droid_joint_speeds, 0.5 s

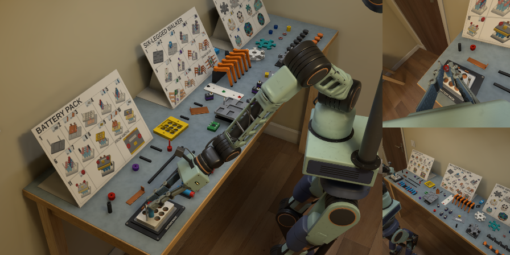R joints -70 46 -31 120 -1 -31 28, 524 390 91, 69 39 -60, 49 -87 0, 17. Torso joints 404. Base. Camera 150 1352 1173, 21 -76 -61, -96 -26 1

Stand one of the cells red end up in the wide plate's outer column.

[0.00, 0.03, 0.01, -0.01, 0.01, -0.02, 0.00, 0.80, 0.000, 0.000, 0.000, 0.000]
